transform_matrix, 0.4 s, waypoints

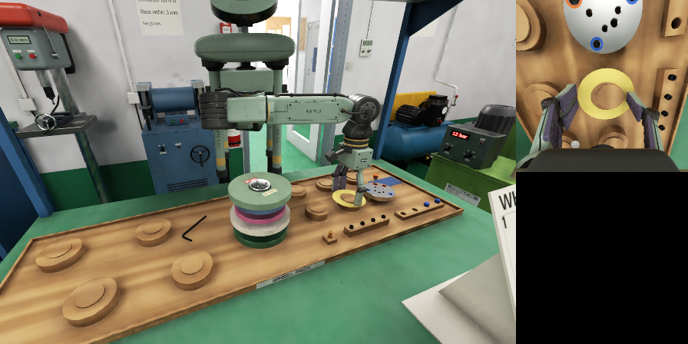R 604 280 43, 5 1 -100, 98 21 5, 81. Base. Camera 1175 -23 418, -89 6 -45, 7 100 -1
matrix: -0.206 0.977 0.046 0.604 0.978 0.206 0.011 0.280 0.001 0.047 -0.999 0.043; gripper: 0.081
base: 0.000 0.000 0.000

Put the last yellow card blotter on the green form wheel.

matrix: -0.208 0.977 0.047 0.604 0.978 0.207 0.011 0.280 0.001 0.048 -0.999 0.043; gripper: 0.067
